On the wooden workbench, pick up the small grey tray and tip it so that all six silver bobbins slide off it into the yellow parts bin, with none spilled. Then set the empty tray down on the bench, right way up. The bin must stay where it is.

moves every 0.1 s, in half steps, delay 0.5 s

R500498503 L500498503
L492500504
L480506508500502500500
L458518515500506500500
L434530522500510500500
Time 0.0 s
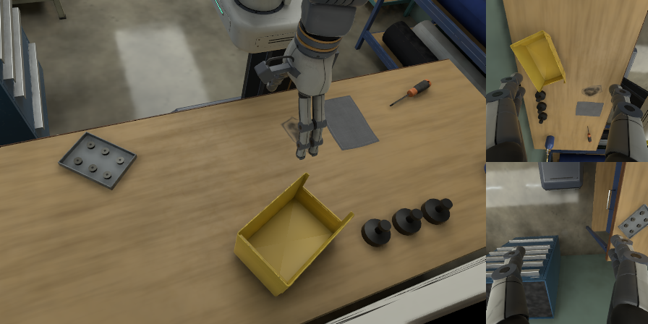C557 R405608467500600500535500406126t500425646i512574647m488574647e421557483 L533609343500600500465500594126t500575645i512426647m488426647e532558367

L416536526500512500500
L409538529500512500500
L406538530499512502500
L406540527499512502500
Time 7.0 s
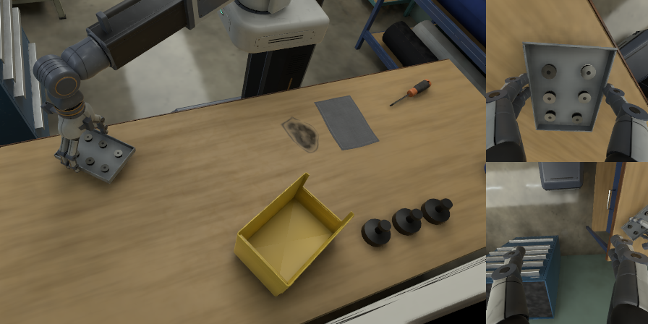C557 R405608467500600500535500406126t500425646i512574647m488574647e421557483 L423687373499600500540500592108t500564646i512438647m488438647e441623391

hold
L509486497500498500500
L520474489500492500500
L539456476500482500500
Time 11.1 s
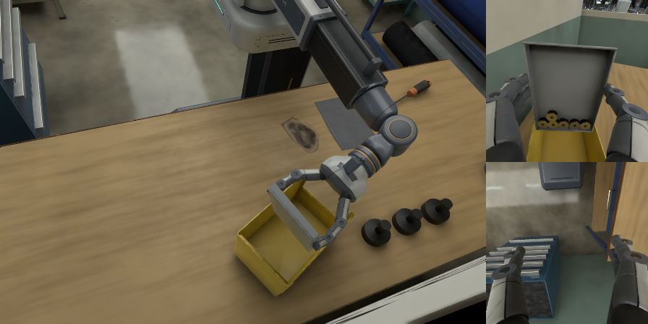C557 R405608467500600500535500406126t500425646i512574647m488574647e421557483 L543641313423525441439500580108t500564646i512438647m488438647e579622371

L527508521475500532500
L525508520477500530500
L525510520478500531500
L522510520478500531500t500462500m500533501
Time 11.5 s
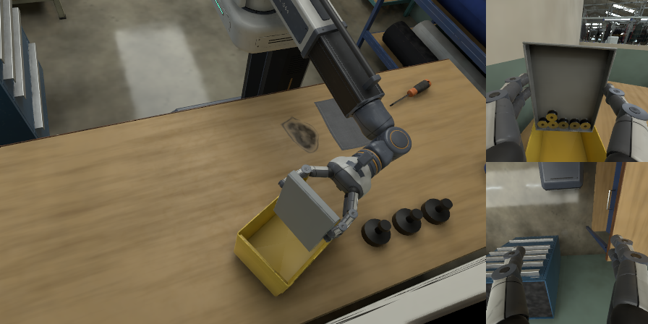C557 R405608467500600500535500406126t500425646i512574647m488574647e421557483 L549641317421496439439500579108t500564646i512438647m488438647e585637376

L519510518480500525500
L515508513483500520500
L510506510490500515500
L504502508493502510500
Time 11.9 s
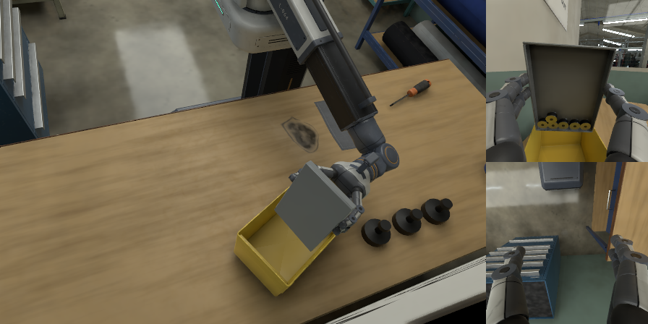C557 R405608467500600500535500406126t500425646i512574647m488574647e421557483 L555643321426468441438500579108t500564646i512438647m488438647e588653377

hold
hold
hold
hold
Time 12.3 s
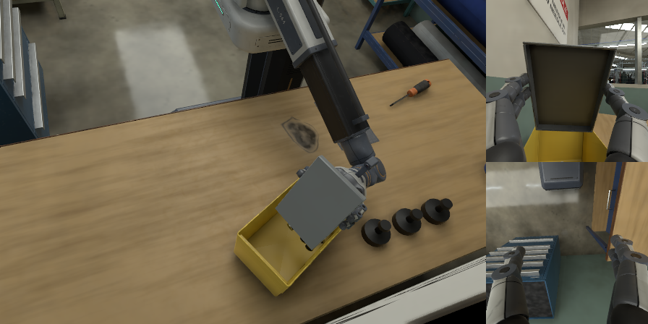C557 R405608467500600500535500406126t500425646i512574647m488574647e421557483 L558644324432450446438500578108t500564646i512438647m488438647e588664377

hold
hold
hold
hold
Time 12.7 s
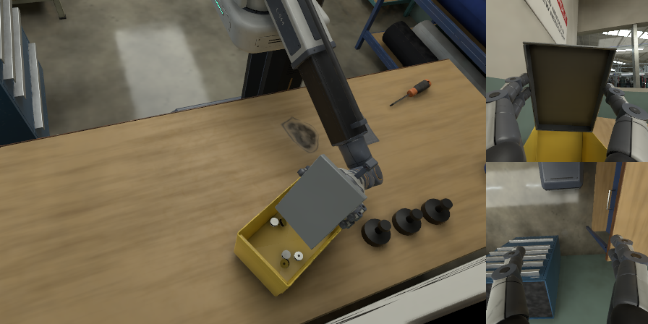C557 R405608467500600500535500406126t500425646i512574647m488574647e421557483 L558645325433448447439500579108t500564646i512438647m488438647e588665376

L494494501503500495500
L488490496508500489500
L480484491516500477500
L473480483524500466500
L468476480531500459500
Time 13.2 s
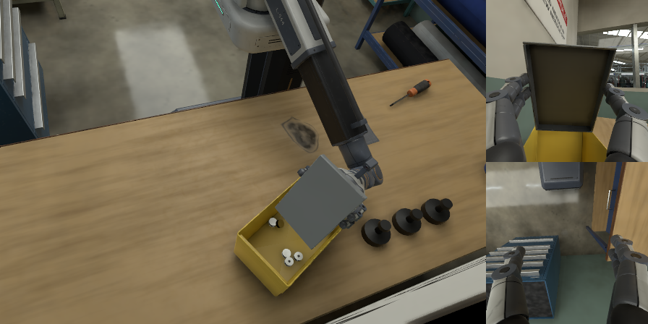C557 R405608467500600500535500406126t500425646i512574647m488574647e421557483 L558645324432448447439500579108t500564646i512438647m488438647e588665376

L463476476534500455500
L461478475532500454500
L461478475532502454500
L461480475532506454500
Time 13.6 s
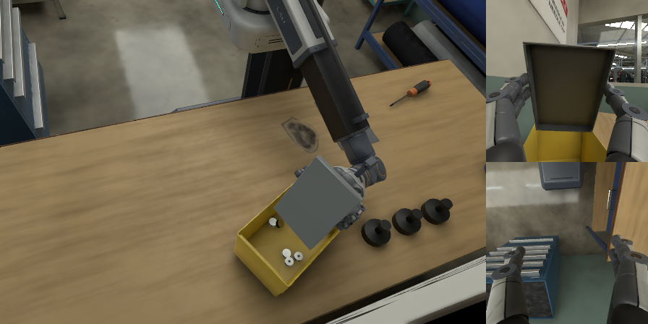C557 R405608467500600500535500406126t500425646i512574647m488574647e421557483 L555643322427461443439500579108t500564646i512438647m488438647e588654377

L453484480532510454500
L440492495529514455500
L424500515526520455500
L408508534524522456500
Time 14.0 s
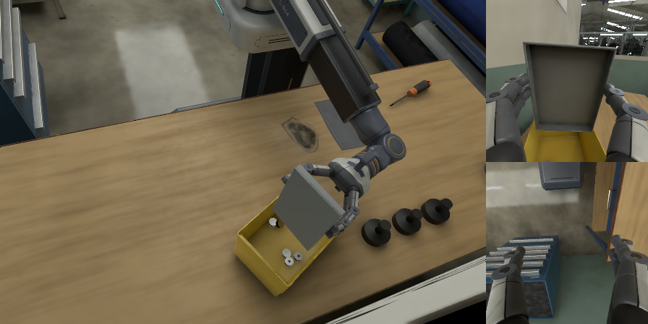C557 R405608467500600500535500406126t500425646i512574647m488574647e421557483 L547640317421501439439500579108t500564646i512438647m488438647e583631375

L398514548520524458500
L389518557517524461500
L387522560516522463500
L390522563512522465500
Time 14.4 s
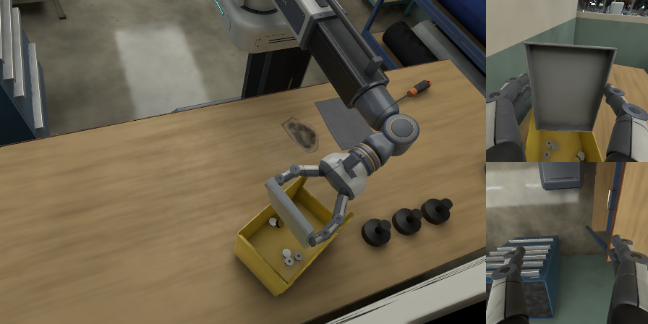C557 R405608467500600500535500406126t500425646i512574647m488574647e421557483 L536639314423540451446500584108t500564646i512438647m488438647e572612366

L393520562510522468500
L394520560510522468500
L392524561507522469500
L392526561506522470500
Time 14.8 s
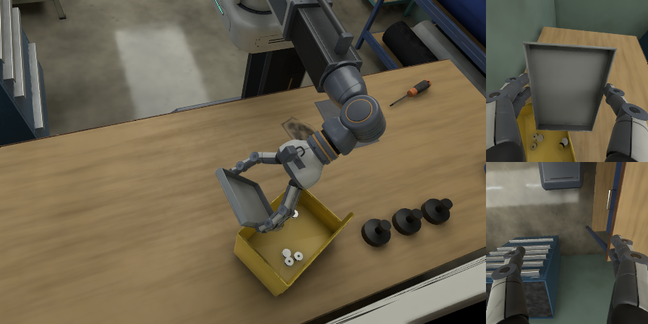C557 R405608467500600500535500406126t500425646i512574647m488574647e421557483 L514644323432568471461500592108t500564646i512438647m488438647e547603366

L392526564505522472500
L395528563502522472500
L398532565502524472500
L397534564501524474500
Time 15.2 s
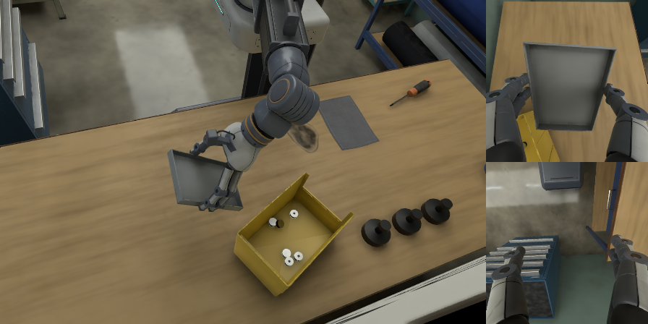C557 R405608467500600500535500406126t500425646i512574647m488574647e421557483 L491650336448584487476500597108t500564646i512438647m488438647e521600370

L392536564500524476500
L393540562497526476500
L397544560497528476500
L401550558496528478500
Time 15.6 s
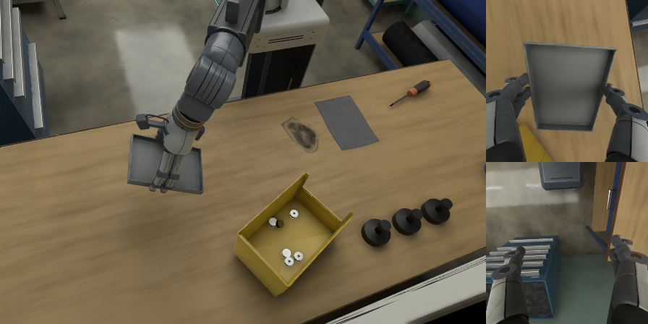C557 R405608467500600500535500406126t500425646i512574647m488574647e421557483 L469657348465594497492501600108t500564646i512438647m488438647e494601375

L405558556495530482500
L414572547496532485500
L427582534496532488500
L455586522497522493500
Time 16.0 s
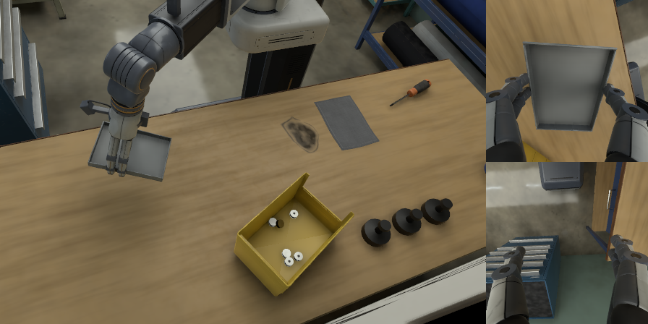C557 R405608467500600500535500406126t500425646i512574647m488574647e421557483 L447666361484599501511501599108t500564646i512438647m488438647e466607383

L482578512498510499500
L497556508
L499532504
L502514501
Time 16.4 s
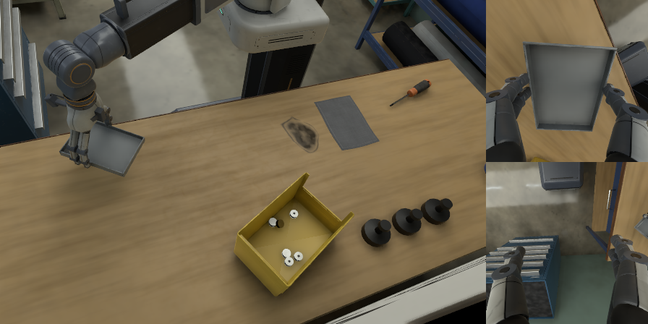C557 R405608467500600500535500406126t500425646i512574647m488574647e421557483 L427680371498600501533500594108t500564646i512438647m488438647e444619389

L503506500
hold
L502500501
hold
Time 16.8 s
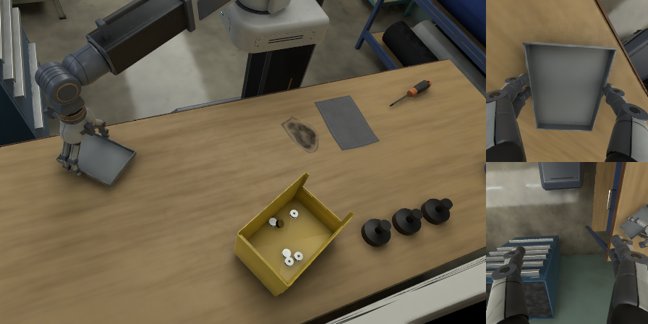C557 R405608467500600500535500406126t500425646i512574647m488574647e421557483 L423696373500600500540500592108t500564646i512438647m488438647e440630391

hold
L502498501t500481502i500517502m500517502
Lt500501500i500500501m500500501
Lt500501500i500498500m500498500
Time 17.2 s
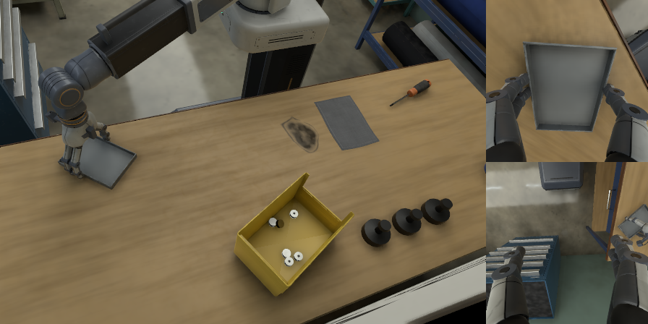C557 R405608467500600500535500406126t500425646i512574647m488574647e421557483 L423697373499600500540500592110t500565646i512438647m488438647e441631390

L503496502t500502500i500497500m500497500
L503494502t500503500i500497500m500497500
L502490501t500507500i500492500m500492500
L500474503t500508500i500491500m500491500
L502454504
L503426502
L507408505
L512400511
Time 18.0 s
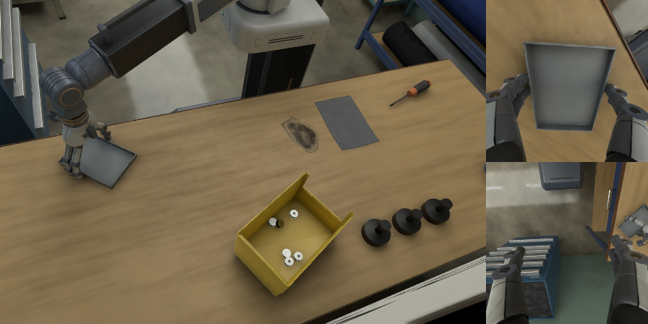C557 R405608467500600500535500406126t500425646i512574647m488574647e421557483 L423696373499600500540500592120t500570646i512433647m488432647e441631391

L518404520
L520424521
L517448517
L510472510
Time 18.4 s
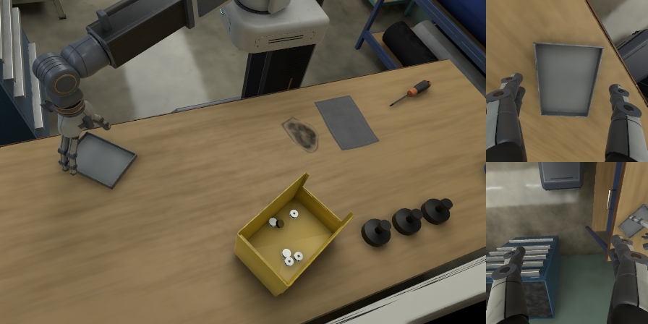C557 R405608467500600500535500406126t500425646i512574647m488574647e421557483 L423683373499600500540500592126t500576646i512426647m488426647e442619391

hold
hold
L502498501
hold
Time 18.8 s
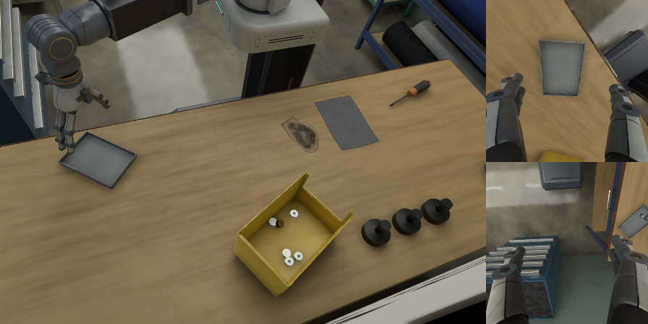C557 R405608467500600500535500406126t500425646i512574647m488574647e421557483 L427667377499600500540500592126t500576646i512426647m488426647e445606395

hold
L503498502
hold
hold
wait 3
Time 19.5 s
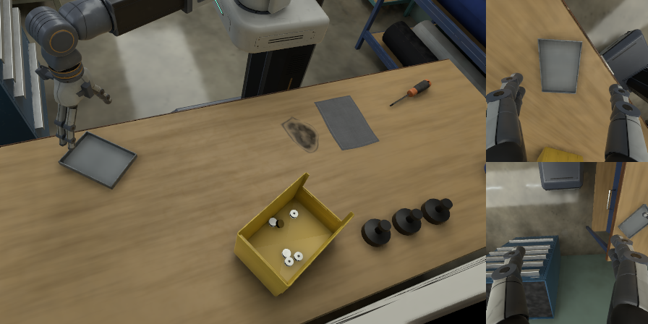C557 R405608467500600500535500406126t500425646i512574647m488574647e421557483 L427666377499600500540500592126t500576646i512426647m488426647e446605395

hold
hold
hold
hold
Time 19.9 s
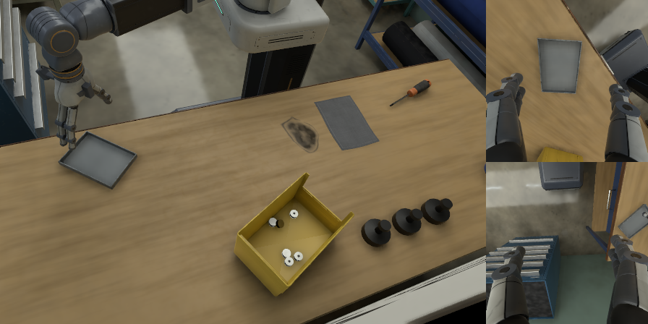C557 R405608467500600500535500406126t500425646i512574647m488574647e421557483 L428666377499600500540500592126t500576646i512426647m488426647e446605395

hold
hold
hold
hold
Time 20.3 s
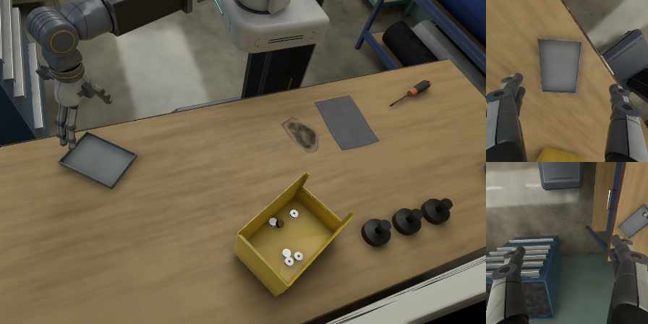C557 R405608467500600500535500406126t500425646i512574647m488574647e421557483 L428666377499600500540500592126t500576646i512426647m488426647e446605395

done
